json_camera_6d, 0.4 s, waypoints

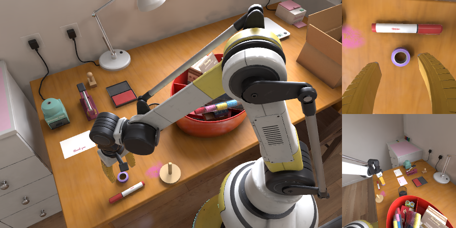R -175 202 869, 1 62 79, -73 54 -42, 64. Camera 1617, 0 -62 -78
{"arm": {"position": [-0.175, 0.202, 0.869], "rotation": [0.685, 0.569, -0.456, -0.729, 0.542, -0.419], "gripper": 0.064}}

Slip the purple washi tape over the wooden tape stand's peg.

{"arm": {"position": [-0.176, 0.237, 0.911], "rotation": [0.685, 0.566, -0.458, -0.728, 0.539, -0.423], "gripper": 0.064}}
